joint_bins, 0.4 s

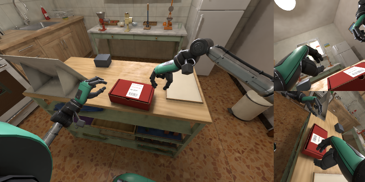R joints 76 25 -65 90 85 -71 -22, 495 40 1003, 0 -1 -100, 18 98 0, 29, tips 15 25 124, 24 69 125, 6 69 126, -10 40 66, -22 39 60. L joints -28 23 23 120 -29 26 70, 442 315 986, 87 -34 -35, -37 1 -93, 14, tips 15 -33 124, 24 -62 125, 7 -61 125, -10 -40 66, -21 -39 60. Torso joints 280. Base. Head 18 40. Camera 119 26 1337, 67 23 -71, 30 -95 -3

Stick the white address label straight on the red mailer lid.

128 139 134 135 134 122 124 79 128 128 128 128 128 128 128 128 128 128 128 128 128 128 128 128 128 128 128 128 128 128 36 128 128 128 128 128 128 128 128 128 128 128 128 128 128 128 128 128 128 128 128 128
